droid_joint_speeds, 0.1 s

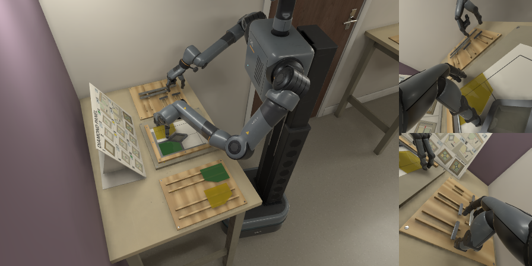R joints -24 65 -14 125 25 -43 39, 437 -351 56, 1 0 -100, 100 8 1, 41, tips 17 7 124, 27 86 125, 6 44 75, -13 40 67. L joints 35 23 -54 90 52 -52 -23, 535 -71 30, 10 -4 -99, -22 97 -6, 96, tips 17 10 123, 29 -103 124, 6 -104 125, -13 -40 66. Torso joints 799. Base. Camera 538 942 1061, -12 -67 -73, -98 18 0

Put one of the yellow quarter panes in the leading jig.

[0.00, 0.00, 0.00, 0.00, 0.00, 0.00, 0.00, 0.57, 0.000, 0.000, 0.000, 0.000, 0.000, 0.000, 0.000, 0.000, 0.000, 0.000, 0.000, 0.000, -0.28, 0.09, 0.30, 0.19, 0.23, 0.29, 0.08, 0.00, 0.000, 0.000, 0.000, 0.000, 0.000, 0.000, 0.000, 0.000, 0.000, 0.000, 0.000, 0.000, 0.000, 0.000, 0.000, 0.00]
